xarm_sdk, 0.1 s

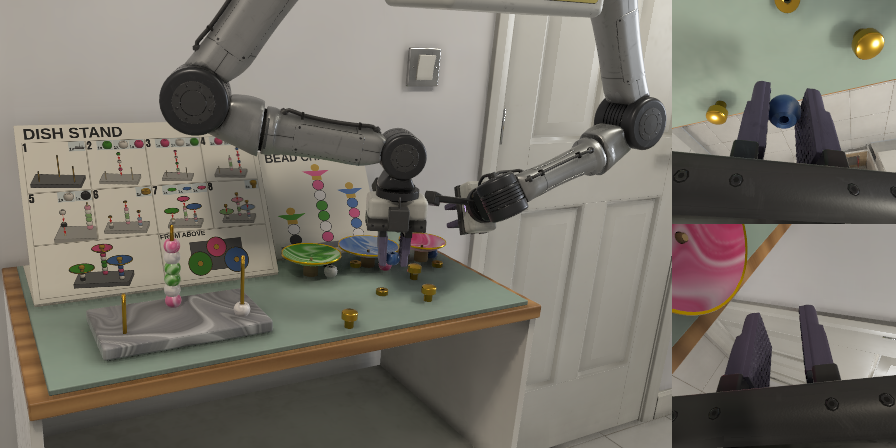R 176 -115 924, 88 -14 -46, 45 -7 89, 26. L 17 137 921, 0 -1 -100, -44 -90 1, 23. Base. Camera -898 745 1304, 84 -46 -29, -46 -88 5
right.set_servo_cartesian([176.2, -115.1, 923.7, 117.1, -0.1, 81.0])
right.set_gripper_position(234)
left.set_servo_cartesian([16.7, 136.7, 920.8, 179.6, -0.2, -26.3])
left.set_gripper_position(212)
base.move(0.0, 0.0, 0.0)

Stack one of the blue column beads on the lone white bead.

right.set_servo_cartesian([160.3, -62.2, 918.0, 116.9, 0.1, 83.5])
left.set_servo_cartesian([20.7, 193.5, 932.9, 179.8, 0.0, -33.6])
left.set_gripper_position(4)
base.move(0.0, -0.2, 0.0)
